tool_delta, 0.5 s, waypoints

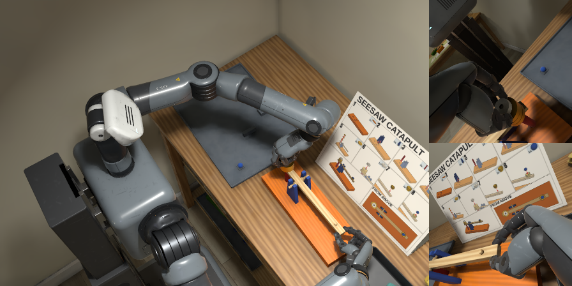R 220 1448 620, -47 37 80, 88 23 41, 7, tips 16 29 123, 24 58 125, 6 45 63, -14 43 56. L 75 1394 851, 0 100 -1, 96 0 29, 22, tips 17 -27 123, 25 -66 125, 6 -65 124, -14 -43 56. Camera 1562, -9 83 55, 99 11 0

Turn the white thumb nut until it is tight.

R500500500500500500493t505516495i499485494m500500500r500500500 L500500500501501500508t500505500i500495500m500495500r500501501
